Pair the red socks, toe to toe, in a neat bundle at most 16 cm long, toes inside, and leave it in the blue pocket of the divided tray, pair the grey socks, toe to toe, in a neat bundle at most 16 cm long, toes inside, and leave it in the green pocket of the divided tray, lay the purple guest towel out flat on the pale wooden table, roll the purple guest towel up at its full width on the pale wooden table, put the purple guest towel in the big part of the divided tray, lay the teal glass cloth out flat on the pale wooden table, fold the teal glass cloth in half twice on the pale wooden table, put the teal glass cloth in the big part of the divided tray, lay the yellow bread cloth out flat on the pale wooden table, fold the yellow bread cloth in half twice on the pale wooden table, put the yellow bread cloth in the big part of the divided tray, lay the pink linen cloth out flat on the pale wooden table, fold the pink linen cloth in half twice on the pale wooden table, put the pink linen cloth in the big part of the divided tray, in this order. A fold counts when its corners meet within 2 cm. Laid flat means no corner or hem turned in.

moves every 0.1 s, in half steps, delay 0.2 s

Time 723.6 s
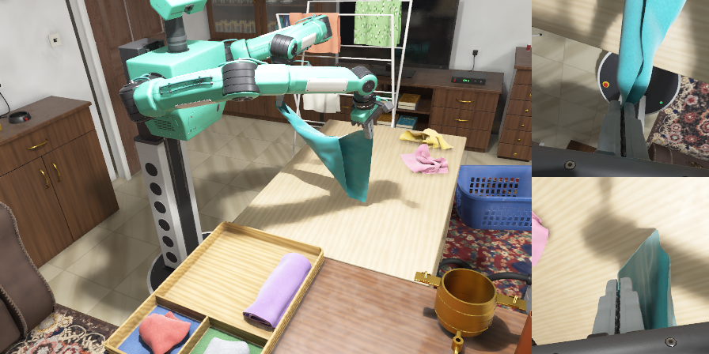C530 R573647562523595521440530426002e471580527 L498633606492598520458515410002e543583678

R505476503496476489500 L463540520502512498500
R502482502496482493500 L472528512502508498500
R500490500497490497500 L483514506
hold
hold
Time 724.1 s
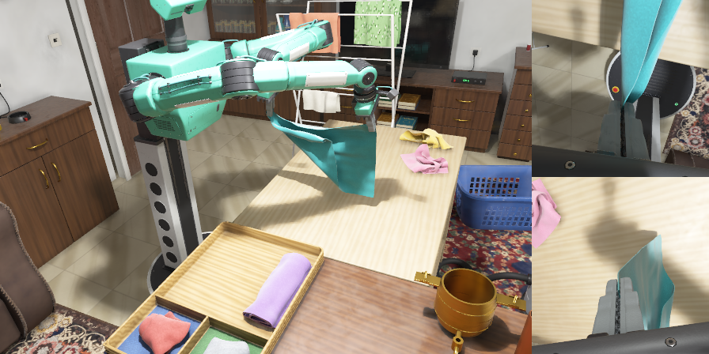C530 R575642563526594521458531415002e471579527 L490642610497597522450518415002e544586675

hold
hold
hold
L497498497e498494498
Re501500506
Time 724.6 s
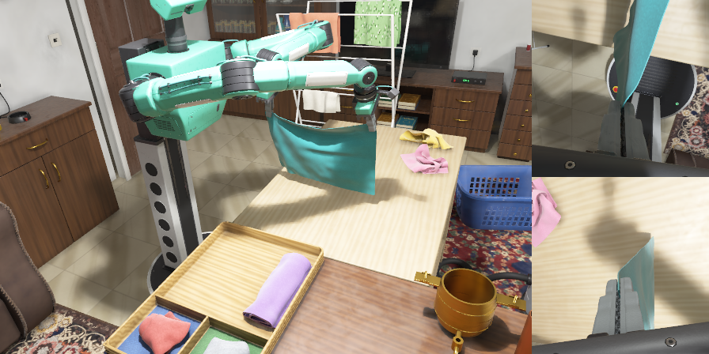C530 R575642563526594521458531415002e471580527 L490642610497597522450518415002e544586675

hold
R496496501
hold
hold
hold
